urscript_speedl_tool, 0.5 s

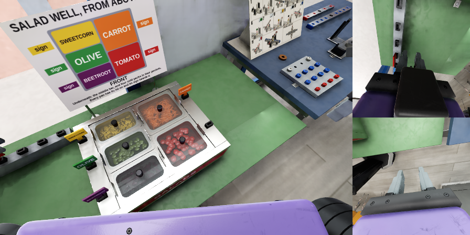R 449 370 252, 0 100 0, 83 0 56, 40. L -523 447 181, 1 100 0, 54 0 -84, 22. Base. Head -4 58. Camera 1433, 0 85 53, 100 0 0

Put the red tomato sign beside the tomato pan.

speedl(in_tool([0.000, 0.000, 0.000, 0.00, 0.00, 0.00]), a=5) # right
rq_move(147) # right
speedl(in_tool([-0.159, -0.095, 0.069, 0.00, 0.00, 0.00]), a=5) # left
rq_move(194) # left
set_base([0.000, 0.000, 0.000])
set_head([0.00, 0.00])
